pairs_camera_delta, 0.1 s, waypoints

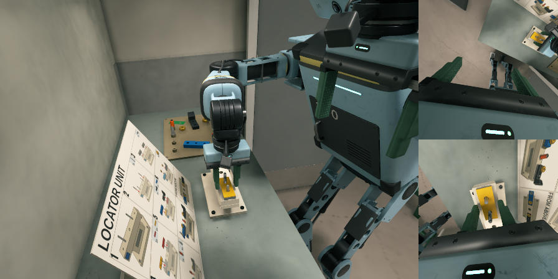R 48 119 669, 4 85 52, -98 12 -12, 42. L 203 -19 338, 6 86 51, -36 -46 81, 110. Base. Camera 1407, -5 -86 -51

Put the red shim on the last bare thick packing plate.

R: position x=-1 y=-44 z=+2 rotation rx=+0.2 ry=+4.5 rz=+2.8 grip=+6 | L: position x=+0 y=+0 z=+0 rotation rx=-0.2 ry=-0.1 rz=+0.2 | base forward=+0 left=+0 turn_left=+0.0
